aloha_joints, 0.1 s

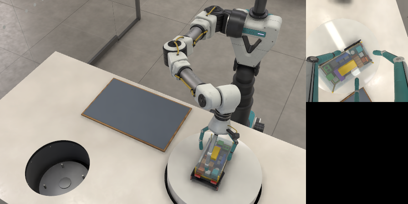R joints 103 14 -82 59 -100 92 -72, 724 2 178, 27 -1 -96, 42 -90 13, 120, tips 0 -66 200, 57 33 200, -58 33 199. Torso joints 297. Base. Camera 1506 116 1374, -61 -28 -75, -39 92 -3
[1.795, 0.247, -1.429, 1.030, -1.745, 1.608, -1.250, 0.69, 0.000, -0.066, 0.200, 0.057, 0.033, 0.200, -0.058, 0.033, 0.199, 0.297, 0.000, 0.000, 0.000]

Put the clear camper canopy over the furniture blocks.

[1.831, 0.317, -1.395, 1.148, -1.712, 1.638, -1.204, 0.69, 0.000, -0.066, 0.200, 0.057, 0.033, 0.200, -0.058, 0.033, 0.199, 0.297, 0.000, 0.000, 0.000]
